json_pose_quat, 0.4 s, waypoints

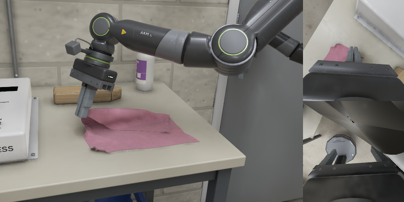R 325 -234 855, 0 0 -100, 0 -100 0, 110. L 572 551 897, 13 33 -93, 97 -25 4, 2. Camera 129 1100 1207, 40 -84 -37, -89 -44 6
{"right": {"position": [0.325, -0.234, 0.855], "rotation": [0.001, 1.000, 0.000, -0.001], "gripper": 0.110}, "left": {"position": [0.572, 0.551, 0.897], "rotation": [0.094, -0.774, -0.607, -0.155], "gripper": 0.002}}

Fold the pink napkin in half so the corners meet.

{"left": {"position": [0.563, 0.561, 0.895], "rotation": [0.096, -0.764, -0.619, -0.153], "gripper": 0.006}}
